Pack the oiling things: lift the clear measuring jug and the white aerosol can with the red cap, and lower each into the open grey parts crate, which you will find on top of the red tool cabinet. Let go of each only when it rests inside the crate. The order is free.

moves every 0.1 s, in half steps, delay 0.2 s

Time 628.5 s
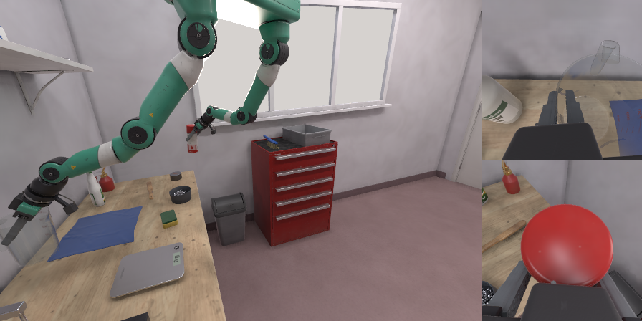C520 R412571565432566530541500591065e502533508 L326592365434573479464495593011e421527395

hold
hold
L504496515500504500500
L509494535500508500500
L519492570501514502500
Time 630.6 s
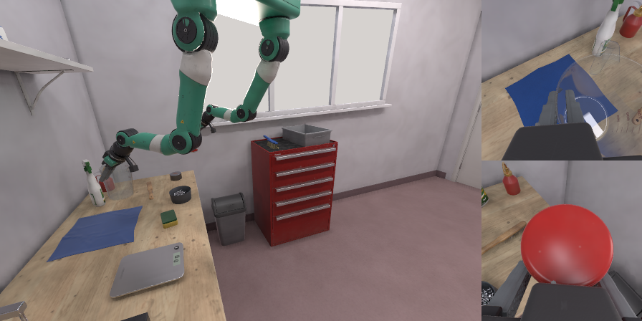C520 R412570565432566530541500591065e502530508 L348581445431570521524495597011e448538415

L548478651503534503500
L548478651502534501500
L548476651502534501500
L550476648502534501500
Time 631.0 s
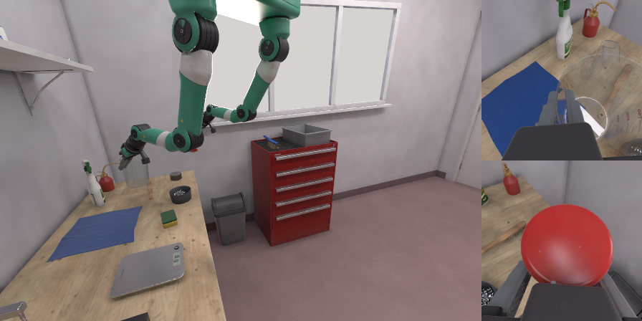C520 R413570565432566530541500591065e502530508 L355578470434568533541495591011e449538419

L550472648502534501500
L552472648502534501500
L554468647502534501500
L555468643502534499500
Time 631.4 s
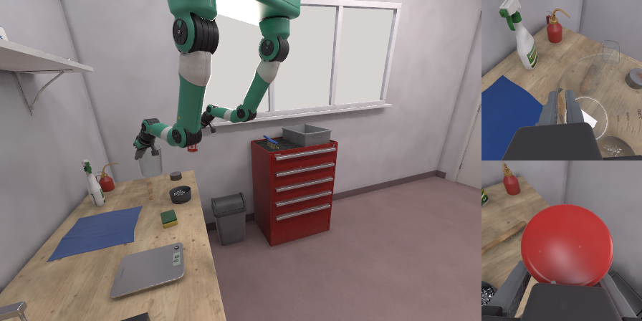C520 R413570565432566531541500591065e502530508 L363575494441567545557495582011e446536427

L554466635499534498500
L548468618499530496500
L543470598499526496500
L532476572499518498500
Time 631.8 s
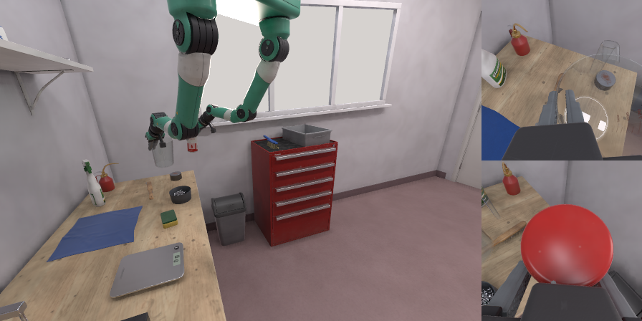C520 R413570565432566531541500591065e502530508 L372570517450567556572495570011e443531437

L524482550499514498500
L514490529
hold
hold
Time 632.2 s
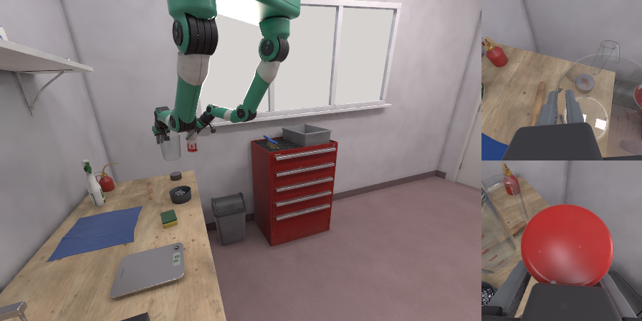C520 R412570565432566530541500591065e502530508 L378566531458568561579495560011e440526445

hold
hold
B501499499
B503496495
B507492490
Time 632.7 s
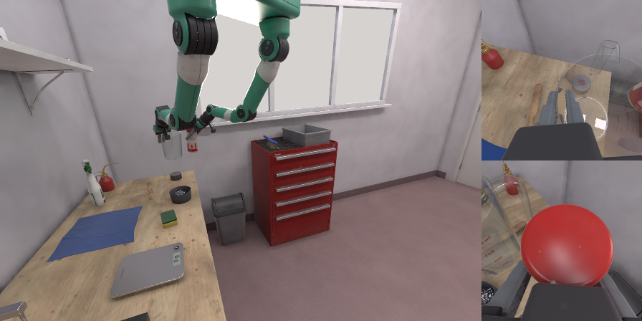C520 R413570565432566530541500591065e502530508 L378565532460568561581494559011e440525446

B512487484
B517483479
B521478473
B524474468
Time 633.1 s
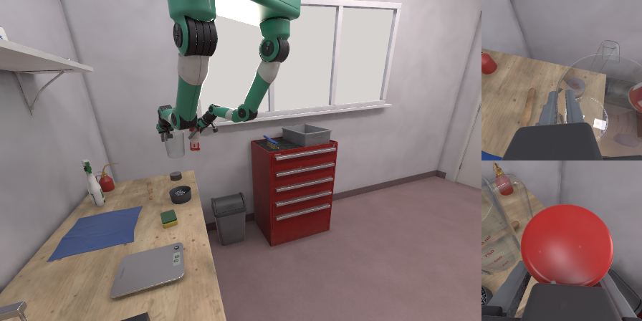C520 R416570573433566533544500590065e504530512 L381565541462568563582494556011e440525451

L501498502 B527470462
B530466458
B534462453
B537459449
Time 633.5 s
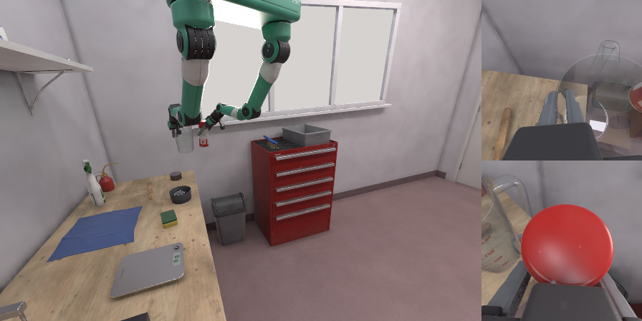C520 R429570595436566539552500585065e510530526 L391565568468568566587495548011e440525471

B539456445
B541453442
B544449439
B546447436
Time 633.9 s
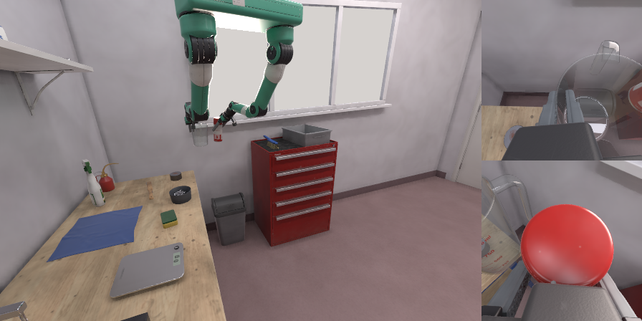C520 R452570627443566548564500577065e521530546 L411565606478568570594495535011e445525502

B548445434
B548444432
B549442430
B550441429
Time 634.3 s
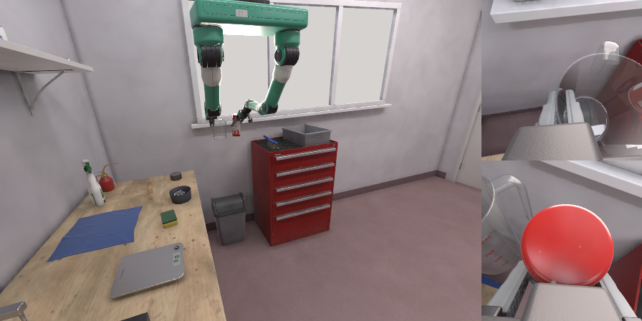C520 R488570662452566558577500563065e540530569 L443565649491568573598495517011e457525539

B551441428
B551441428
B550441428
B550441429
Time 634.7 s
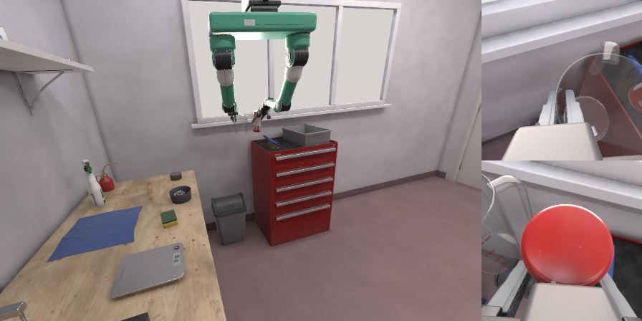C520 R534570692465566566589500546065e566530590 L487565688506568573600495496011e479525578

B549443430
B548444432
B547446434
B546448437
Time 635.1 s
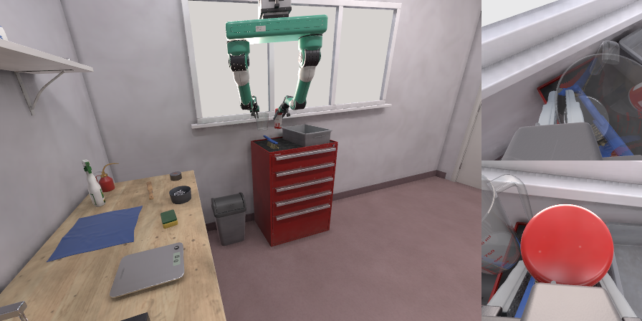C520 R585570712479566572596500527065e596530606 L538565718521568570597495476011e507525611

B543451440
B541453443
B538456446
B536460450
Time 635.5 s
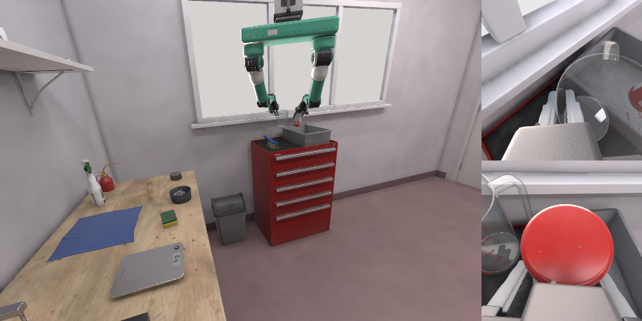C520 R632570721493566574600500510065e624530614 L587565735533568565591495459011e539525636

B533463455
B530467459
B526471464
B523476469
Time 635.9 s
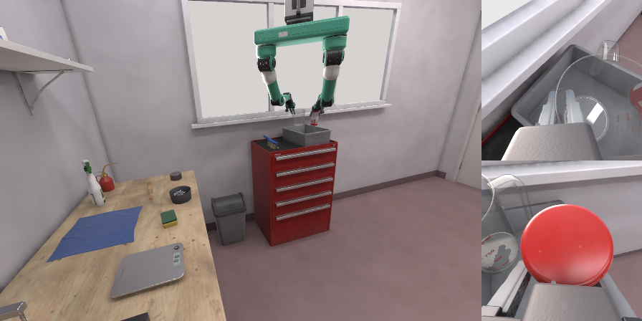C520 R670570722503566575600500496065e648530617 L627565741542568560585495447011e567525651

B519480475
B515484480
B511488485
B507493491
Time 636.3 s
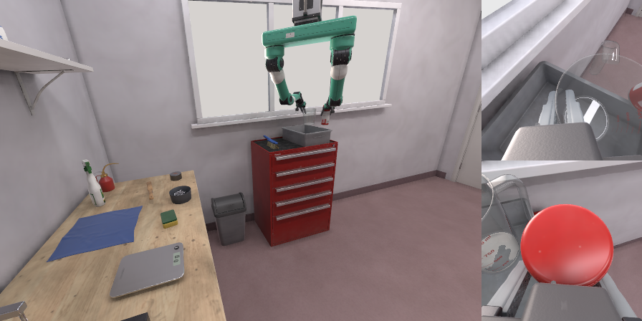C520 R693570720509566574599500487065e663530617 L652565743547568556580494440011e585525659

hold
hold
hold
hold
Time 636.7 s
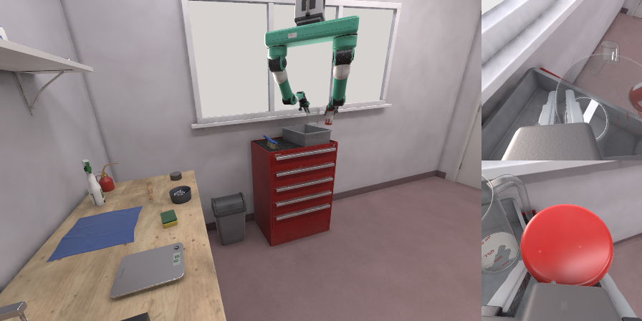C520 R699570719511566574599500485065e668530617 L658565743548568555578494438011e591525661

L499500502
L488502507
L473510514
L448524522500498500500
L426544526
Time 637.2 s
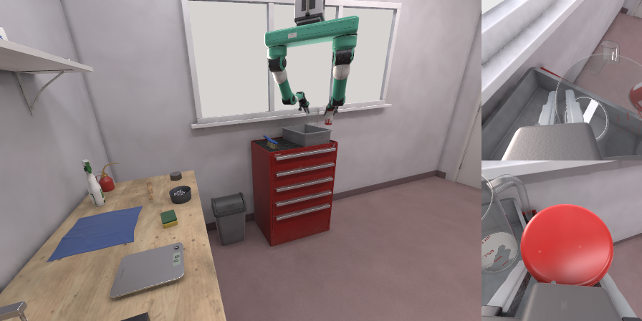C520 R698570719511566574599500485065e668530617 L658565743548568555578494438011e591525661

L413572517498498501500
L412594505496498501500
L423606490495498503500
L437608480495498503500
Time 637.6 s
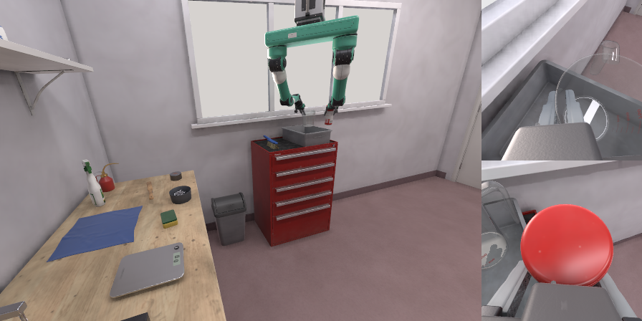C520 R698570719511566574599500485065e668530617 L648571747548568555579494439011e586527661

L448598475
L456588476495500503500
L463572479
L471558485
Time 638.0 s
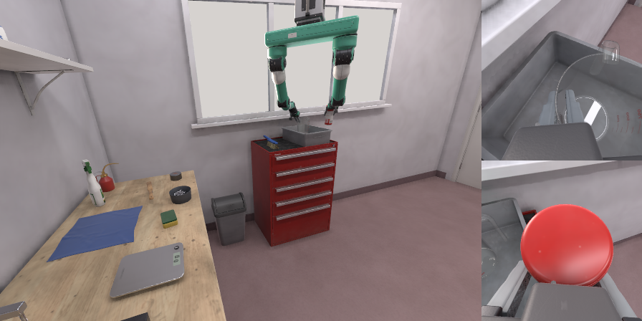C520 R698570719511566574599500485065e668530617 L636589744546570554579494440011e580530658

L478542487
L487528491498500501500
L493514496
hold
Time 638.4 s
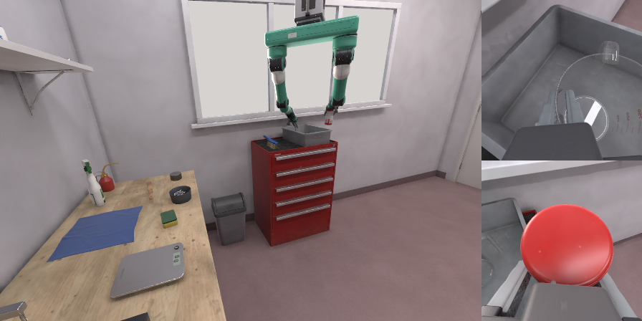C520 R698570719511566574599500485065e668530617 L631599741546572553579494439011e579531658

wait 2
L500500500
L500504500
L502510499
L502512501
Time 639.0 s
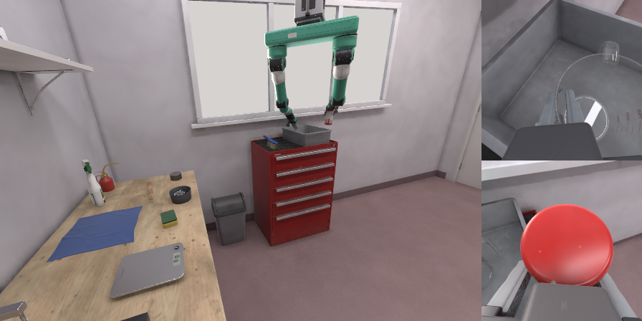C520 R698570719511566574599500485065e668530617 L630601741545572552579494439011e578531658

L502514501
L501514502
L500514500498500501500
L499498498
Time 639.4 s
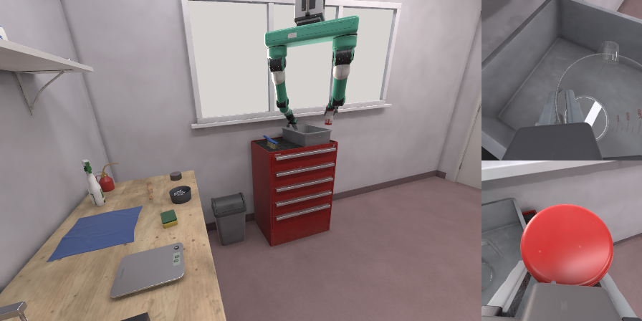C520 R698570719511566574599500485065e668530617 L630603741545572552579494439011e579530659

hold
L499496496504500499500
hold
hold
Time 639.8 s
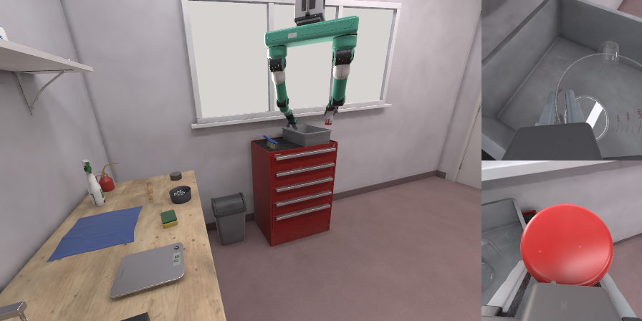C520 R698570719511567574599500485065e668530617 L630604741545573552579493440011e579530660

hold
L498500501
L500502500500500500539
hold
L500502500
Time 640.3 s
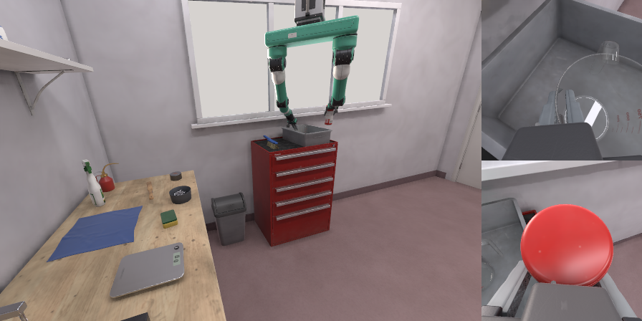C520 R698570719511566574599500485065e668530617 L630603741545572552579494439011e579530659

hold
hold
hold
R498498501 L500498500
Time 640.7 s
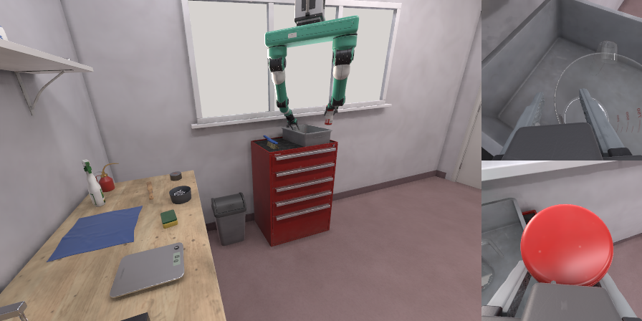C520 R698570719511566574599500485065e668530617 L630604741545572552579494439050e579530659

R486498502 L499492498
R467500507 L496482493
R435500511502500499500 L490466486
R405504517 L481446476502498499500
R384518514500498500500 L467428468504498499500
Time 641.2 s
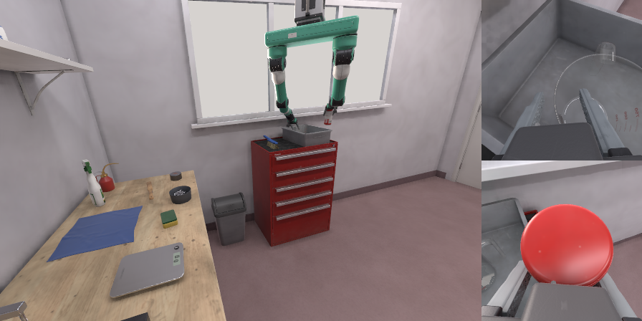C520 R695570719511566574599500485065e667530617 L630602740545572552579494439050e579531658

R376540510 L450416460508498498500
R395574495494496502500 L429416457512496497500
R423604481490498503500 L414422457514494496500
R455622473488498503500 L410440464514492498500
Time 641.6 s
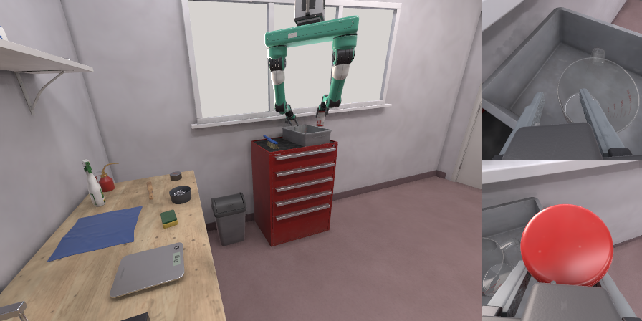C520 R678574721511566574599500485065e660531616 L624591735545571555580495440050e573536648

R475626467486498502500 L418456472514492498500
R487616468488500501500 L435472482512494499500
R492600471488500501500 L456484489
R496578476490500503500 L474492495
